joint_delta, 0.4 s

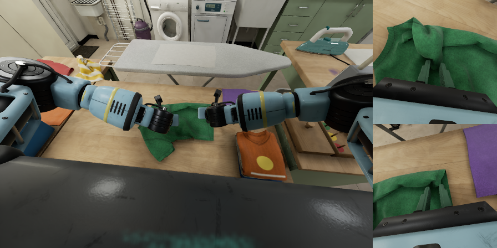R joints 110 19 -120 98 31 -58 103, 580 -56 824, 67 11 -73, 14 -99 -2, 22. L joints 110 29 -118 115 38 -75 111, 501 131 829, 56 9 -82, 13 -99 -2, 24. Torso joints 434. Base. Head 6 57. Camera 168 7 1331, 54 5 -84, 10 -100 0

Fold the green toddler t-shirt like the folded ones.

R513501504501551508472500 L511506512503546505477500 B500500500
